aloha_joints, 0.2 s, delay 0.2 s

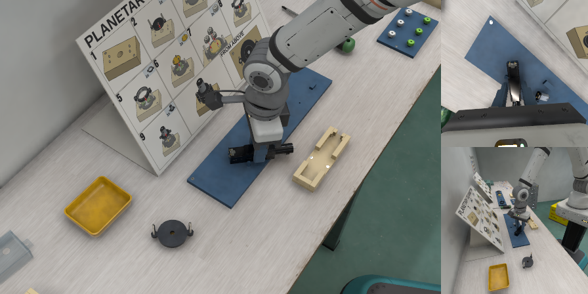R joints 15 35 113 0 31 -34, 533 -131 36, 1 0 -100, 32 -95 0, 29. Torso joints 480. Base. Camera 528 542 955, 6 -58 -81, -99 -15 3
[0.270, 0.618, 1.972, 0.001, 0.545, -0.597, 0.26, 0.480, 0.000, 0.000, 0.000]

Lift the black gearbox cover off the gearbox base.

[0.270, 0.617, 1.972, 0.000, 0.545, -0.597, 0.00, 0.480, 0.000, 0.000, 0.000]
